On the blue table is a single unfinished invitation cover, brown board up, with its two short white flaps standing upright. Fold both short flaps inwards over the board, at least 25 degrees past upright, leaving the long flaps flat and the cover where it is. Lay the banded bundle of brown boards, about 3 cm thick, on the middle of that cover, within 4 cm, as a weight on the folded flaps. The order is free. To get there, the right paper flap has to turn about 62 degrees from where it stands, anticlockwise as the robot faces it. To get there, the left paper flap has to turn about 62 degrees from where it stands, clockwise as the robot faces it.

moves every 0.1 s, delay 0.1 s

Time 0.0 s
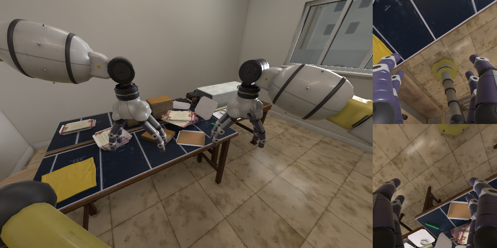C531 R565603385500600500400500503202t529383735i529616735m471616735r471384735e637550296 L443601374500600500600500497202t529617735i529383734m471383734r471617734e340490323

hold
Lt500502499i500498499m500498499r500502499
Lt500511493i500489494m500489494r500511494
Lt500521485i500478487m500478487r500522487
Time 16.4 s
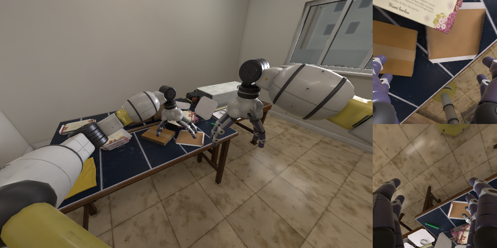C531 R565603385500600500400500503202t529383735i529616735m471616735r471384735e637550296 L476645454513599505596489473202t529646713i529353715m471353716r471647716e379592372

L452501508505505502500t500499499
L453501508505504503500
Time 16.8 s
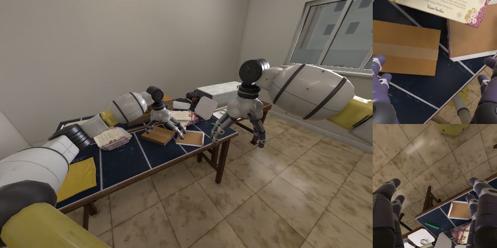C531 R565603385500600500400500503202t529383735i529616735m471616735r471384735e637550296 L456646458511599513593495464202t529647711i529352715m471352715r471648715e363591367

L457501507505504501500
L464501506504503501500
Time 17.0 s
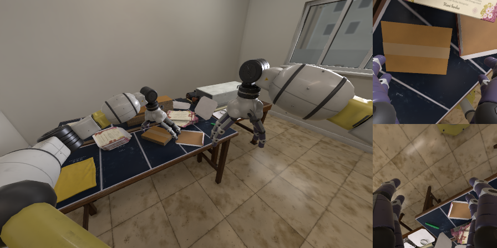C531 R565603385500600500400500503202t529383735i529616735m471616735r471384735e637550296 L445646460510598517592497461202t529646711i529352715m471352715r471648715e355590363

L474501505503502501500
L484501504
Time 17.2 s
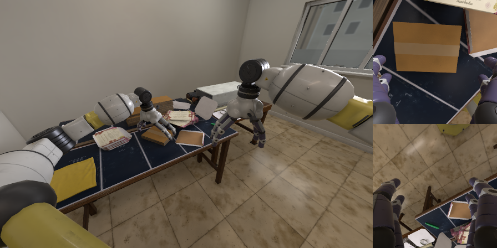C531 R565603385500600500400500503202t529383735i529616735m471616735r471384735e637550296 L438646462510598519591499458202t529646711i529352715m471352715r471648715e351590360

L493500502501500501500
hold
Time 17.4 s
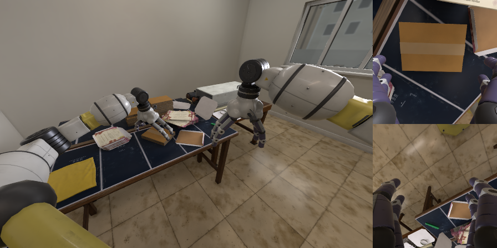C531 R565603385500600500400500503202t529383735i529616735m471616735r471384735e637550296 L435647462510597520591499458202t529646711i529352715m471352715r471648715e349590360

hold
hold
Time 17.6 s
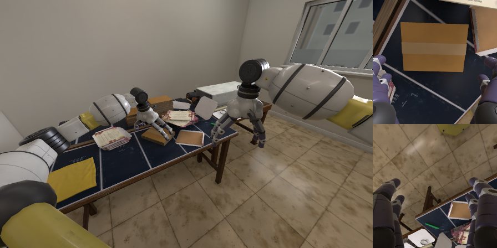C531 R565603385500600500400500503202t529383735i529616735m471616735r471384735e637550296 L435646462510597521591500458202t529646711i529352715m471352715r471648715e350590360

hold
hold
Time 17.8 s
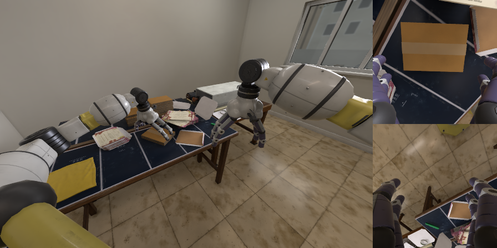C531 R565603385500600500400500503202t529383735i529616735m471616735r471384735e637550296 L435646462509597521591500458202t529646711i529352715m471352715r471648715e350590360

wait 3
L500503501
L500508503
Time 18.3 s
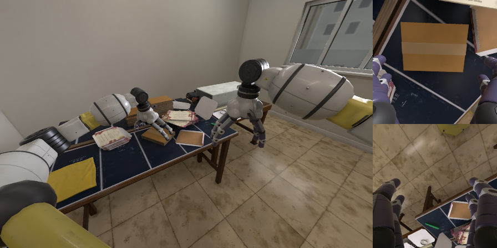C531 R565603385500600500400500503202t529383735i529616735m471616735r471384735e637550296 L435647462509597521591500458202t529646711i529352715m471352715r471648715e350590360

L500515505500501500500
L500520508
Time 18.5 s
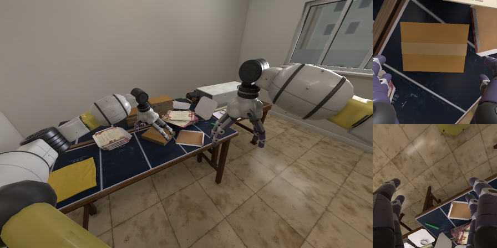C531 R565603385500600500400500503202t529383735i529616735m471616735r471384735e637550296 L435649463509597520591500458202t529646711i529352715m471352715r471648715e350591360

L500521509500501500500
L500519508
